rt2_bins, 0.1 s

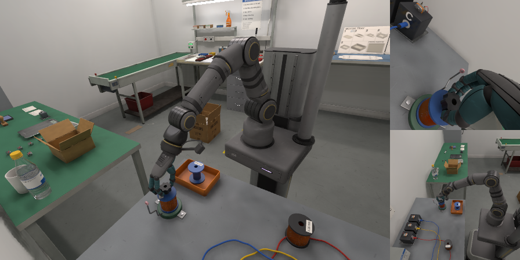R 553 -29 96, -2 0 -100, 100 -5 -2, 28, tips 11 19 104, 20 59 105, 5 60 105. Base. Camera 758 351 539, -58 -64 -51, -70 71 -8

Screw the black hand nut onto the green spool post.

0 128 128 128 128 129 91 213 128 128 128 128 128 128 128 128 128 128 128 128
